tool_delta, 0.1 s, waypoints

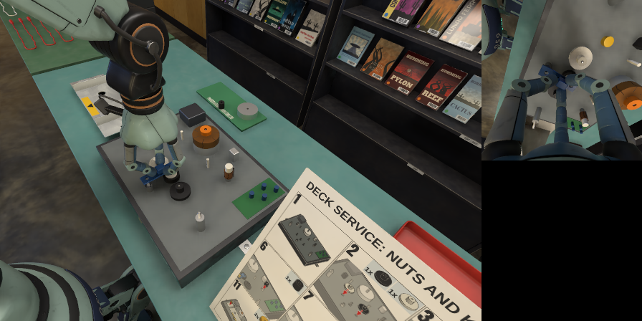R -135 394 325, -2 100 0, 77 2 64, 16, tips 0 -16 146, 14 8 146, -14 7 145. Base. Camera 1295, 5 75 66, 100 -6 0

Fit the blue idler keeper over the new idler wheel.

R499500502502501499497t500500500i499500499m502500499 B500500500
